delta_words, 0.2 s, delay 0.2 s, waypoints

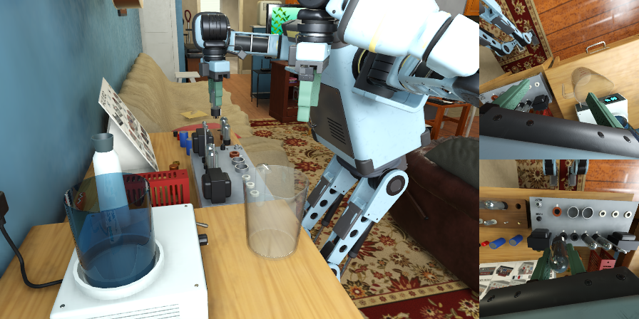R -72 240 998, 0 100 0, 47 0 -88, 29. L 137 163 631, -1 100 0, -34 0 -94, 110. Base. Camera 496, 0 40 92, 100 -1 0

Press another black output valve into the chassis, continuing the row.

R left 16 down 16 near 69 ccw 28 close 6 L down 1 tipaway 0
